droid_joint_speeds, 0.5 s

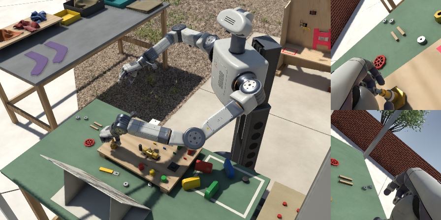R joints 54 74 -60 121 30 -38 55, 587 -277 1007, 48 12 -87, 84 21 50, 28, tips 15 17 125, 15 77 126, 6 43 74, -10 40 66, -21 40 59. L joints 66 17 -50 57 67 -67 -25, 721 86 914, 1 -1 -100, -64 77 -1, 19, tips 17 -23 106, 17 -70 107, 6 -43 71, -10 -40 63, -22 -40 56. Torso joints 680. Base. Camera 715 1161 2013, -19 -73 -65, -96 27 -3

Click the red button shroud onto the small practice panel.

[0.00, 0.00, 0.00, 0.00, 0.00, 0.00, 0.00, 0.71, 0.000, 0.000, 0.000, 0.000, 0.000, 0.000, 0.000, 0.000, 0.000, 0.000, 0.000, 0.000, 0.000, 0.000, 0.000, 0.14, 0.03, -0.03, 0.06, 0.07, -0.12, 0.09, 0.81, 0.000, 0.000, 0.000, 0.000, 0.000, 0.000, 0.000, 0.000, 0.005, 0.000, 0.001, 0.002, 0.002, 0.003, 0.003, 0.000, 0.000, 0.000, 0.000]
